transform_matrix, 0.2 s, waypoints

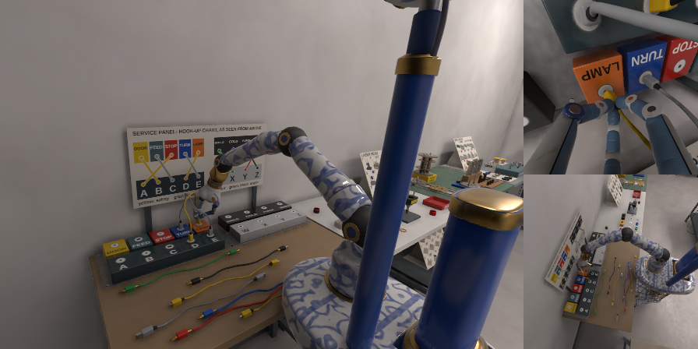R 700 157 85, 24 29 -93, 61 70 38, 6, tips 0 -4 144, 11 10 147, -10 11 148. Base. Camera -284 596 611, 76 -58 -30, -59 -81 6
matrix: -0.757 0.606 0.245 0.700 0.653 0.701 0.285 0.157 0.001 0.376 -0.927 0.085; gripper: 0.006; thumb: 0.000 -0.004 0.144; index: 0.011 0.010 0.147; middle: -0.010 0.011 0.148
base: 0.000 0.000 0.000

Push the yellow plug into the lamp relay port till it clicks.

matrix: -0.757 0.613 0.225 0.698 0.653 0.706 0.273 0.153 0.009 0.354 -0.935 0.071; gripper: 0.000; thumb: 0.000 -0.003 0.144; index: 0.003 0.001 0.143; middle: -0.001 0.001 0.143
